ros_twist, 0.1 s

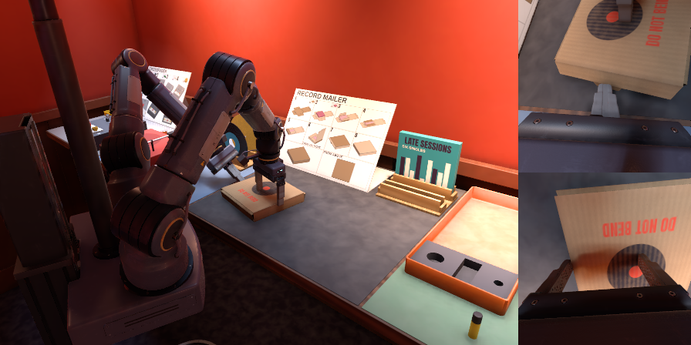R 450 91 41, -1 5 -100, -17 98 5, 104. L 421 271 21, 44 -55 -71, -89 -37 -26, 0. Base. Camera 27 -864 623, 34 83 -43, 91 -41 -6

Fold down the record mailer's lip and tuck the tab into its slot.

right_twist: {linear: {x: -0.002, y: -0.001, z: -0.003}, angular: {x: 0.00, y: 0.00, z: 0.00}}
right_gripper: {position: 0.104}
left_twist: {linear: {x: -0.001, y: -0.007, z: 0.028}, angular: {x: -0.32, y: -0.07, z: 0.03}}
left_gripper: {position: 0.000}
cmd_vel: {linear: {x: 0.000, y: 0.000}, angular: {z: 0.00}}
